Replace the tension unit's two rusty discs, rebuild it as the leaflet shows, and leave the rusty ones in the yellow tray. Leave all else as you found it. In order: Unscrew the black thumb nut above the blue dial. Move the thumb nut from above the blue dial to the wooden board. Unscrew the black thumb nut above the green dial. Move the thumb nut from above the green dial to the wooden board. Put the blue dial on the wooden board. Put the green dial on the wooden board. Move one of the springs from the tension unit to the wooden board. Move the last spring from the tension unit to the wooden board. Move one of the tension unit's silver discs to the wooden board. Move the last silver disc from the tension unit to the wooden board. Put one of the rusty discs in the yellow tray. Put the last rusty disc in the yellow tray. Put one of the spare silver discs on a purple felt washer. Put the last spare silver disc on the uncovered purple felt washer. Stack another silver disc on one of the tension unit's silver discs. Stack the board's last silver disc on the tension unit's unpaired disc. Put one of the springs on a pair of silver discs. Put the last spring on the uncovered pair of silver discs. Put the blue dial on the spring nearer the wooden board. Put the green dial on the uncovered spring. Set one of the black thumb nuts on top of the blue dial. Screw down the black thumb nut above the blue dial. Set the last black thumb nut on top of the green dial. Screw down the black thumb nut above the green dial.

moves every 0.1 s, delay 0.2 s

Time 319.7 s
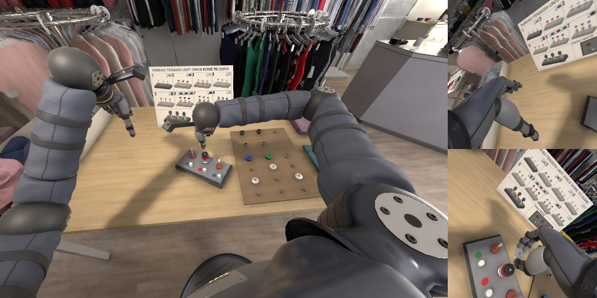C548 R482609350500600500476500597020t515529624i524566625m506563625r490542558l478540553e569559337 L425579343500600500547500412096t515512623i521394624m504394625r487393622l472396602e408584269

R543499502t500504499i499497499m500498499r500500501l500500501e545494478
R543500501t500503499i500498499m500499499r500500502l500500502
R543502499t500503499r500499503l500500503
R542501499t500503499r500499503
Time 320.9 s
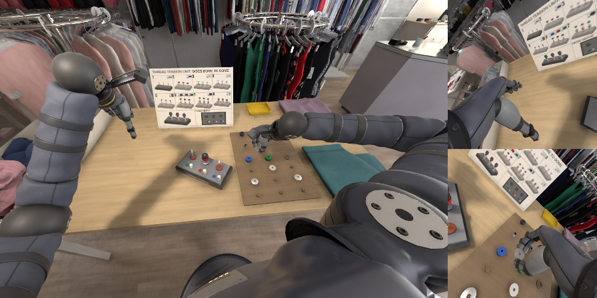C548 R539616349500600500476500597020t515529624i524565625m506562625r490542559l478541553e621556297 L425581343500600500547500412096t515512623i521394624m504394625r487393622l472396602e407585269

R541510494t501508498i499496499
R540511493r499500499l500500499
R538510492
R533510493m500497499r500500498
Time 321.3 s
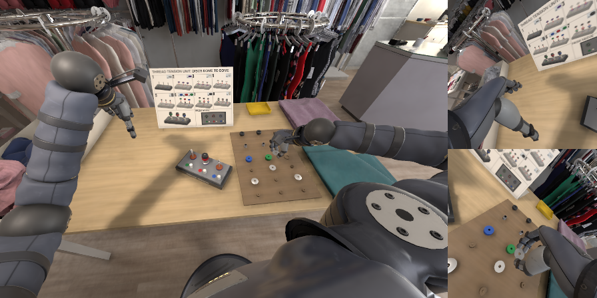C548 R558620346500600500476500597020t515529624i524565625m506562625r490542559l479541554e629553277 L425580343500600500547500412096t515512623i521394624m504394625r487393622l472396602e407585269

R526513493t500505499i499497500m500498500r500500499
R518515494r500500501
R511516496l500500501
R506515498t501504499e501505498
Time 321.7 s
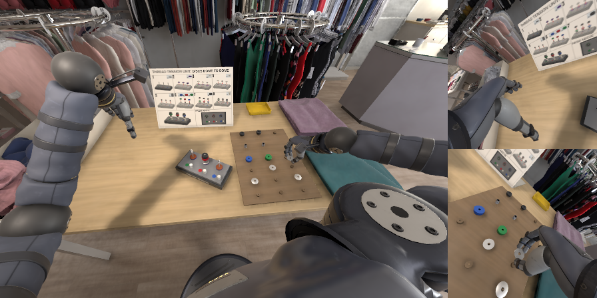C548 R572625343500600500476500597019t515530624i524566625m506563625r490542558l479540553e631549265 L425581344500600500547500412096t515512623i521394624m504394625r487393622l472396602e407585269

R502511499r500500501l500500501
R499505499t501503499i500497499m500499499l501500501
R499502499t500503499i500498499r500499502l501500502
Rt500502500
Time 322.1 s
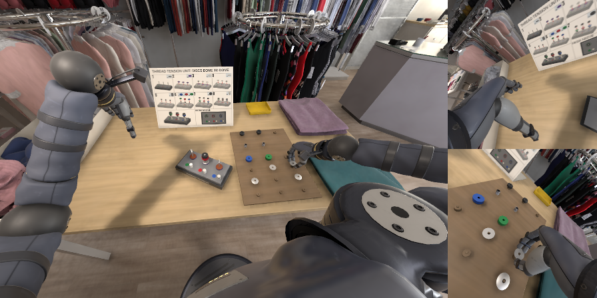C548 R576631342500600500476500597020t515529624i523565626m506562625r490542559l478540554e631549263 L425580343500600500547500412096t515512623i521394624m504394625r487393622l472396602e407585269

Rt500505499i500497499
Rt500506499
Rr500500499
Rl500500499
